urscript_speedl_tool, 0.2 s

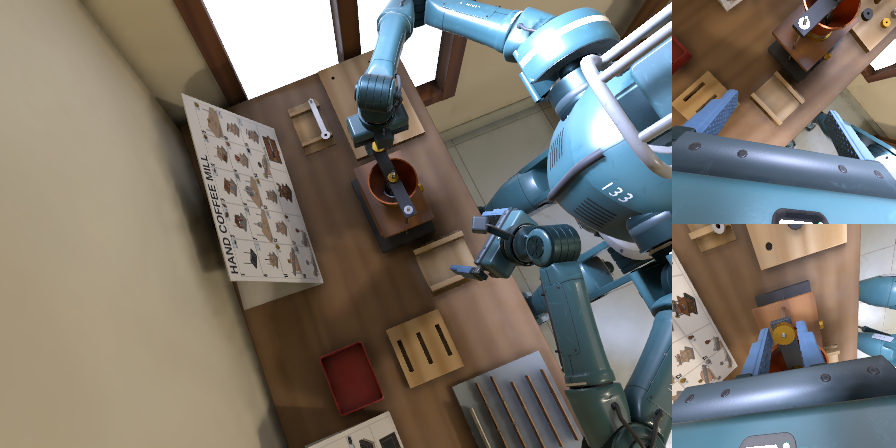R -4 1045 505, 1 100 1, 95 -1 32, 32. L 169 1003 279, -41 87 27, 55 0 84, 110. Base. Camera 1241, -8 95 31, 100 9 0

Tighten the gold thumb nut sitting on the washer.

speedl(in_tool([0.000, 0.000, 0.000, 0.00, 0.00, 0.00]), a=5) # right
rq_move(185) # right
speedl(in_tool([0.000, 0.000, 0.000, 0.00, 0.00, 0.00]), a=5) # left
rq_move(0) # left
set_base([0.000, 0.000, 0.00])
